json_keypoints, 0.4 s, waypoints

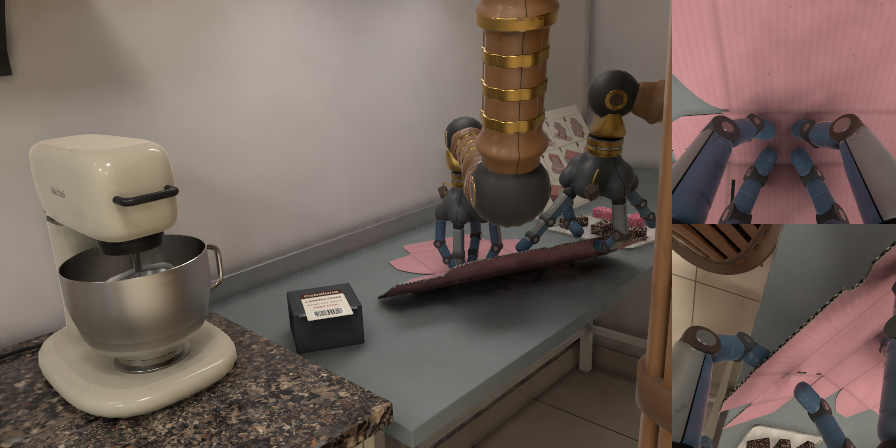R 360 -118 965, 17 0 -98, 98 -6 17, 40, tips 0 -30 163, 144 0 160, 0 30 163, -146 0 157. L 564 19 882, 0 0 -100, 66 -75 0, 31, tips 0 25 180, 25 -1 179, 0 -25 179, -25 0 179. Base. Camera -509 680 1351, 91 -31 -27, -34 -94 -8
{"right": {"points": [338.7, -117.1, 1083.2, 329.9, -115.7, 959.8, 389.1, -119.6, 970.2], "thumb": [0.0, -30.0, 163.2], "index": [143.8, -0.1, 159.6], "middle": [-0.1, 29.9, 163.2], "ring": [-145.7, -0.1, 157.5]}, "left": {"points": [563.7, 19.2, 1001.7, 580.5, -0.5, 881.8, 547.1, 37.9, 881.6], "thumb": [0.0, 25.3, 179.6], "index": [25.1, -0.7, 179.4], "middle": [-0.2, -25.2, 179.2], "ring": [-25.1, -0.4, 179.3]}, "base": [0.0, 0.0, 0.000]}

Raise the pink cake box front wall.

{"right": {"points": [371.0, -117.6, 1113.3, 361.5, -116.6, 989.9, 420.8, -120.7, 1000.1], "thumb": [0.0, -29.7, 163.2], "index": [147.0, -0.1, 156.4], "middle": [0.0, 29.3, 162.7]}, "left": {"points": [561.5, 20.1, 990.4, 578.3, -0.4, 870.4, 543.7, 39.6, 870.4], "thumb": [0.0, 24.8, 180.1], "index": [27.5, 0.4, 180.5], "middle": [0.8, -28.1, 181.2], "ring": [-26.1, 0.7, 180.3]}, "base": [0.1, -0.1, 0.000]}
